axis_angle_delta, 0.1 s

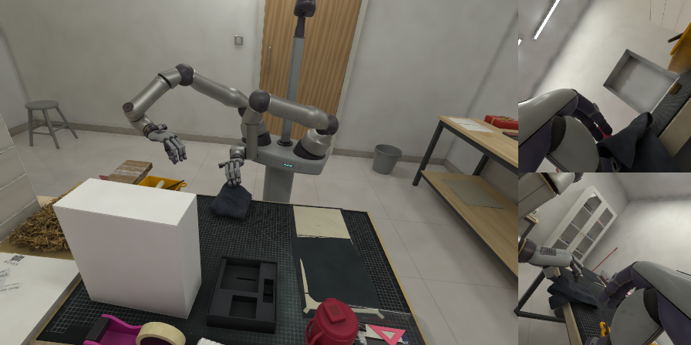R 501 -303 120, 12 55 -83, 18 81 56, 52, tips 17 17 137, 26 86 138, 5 86 138, -15 86 134. L 468 -55 51, 69 51 -52, -59 -3 -81, 33, tips 17 -26 137, 25 -76 138, 6 -76 138, -14 -74 133. Camera 1281 368 654, -81 -31 -50, -40 91 7

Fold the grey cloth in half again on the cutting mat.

right gripper: 5.2; thumb: 0.0 0.0 -0.1; index: 0.0 0.0 0.0; middle: 0.0 0.0 0.0; ring: 0.0 0.0 0.0
left position: 0.0 -0.1 1.3; rotation: 0.41 0.15 0.90 0.1; gripper: 3.5; thumb: 0.0 0.0 0.0; index: 0.0 0.0 0.1; middle: 0.0 -0.1 0.0; ring: -0.1 -0.4 0.1
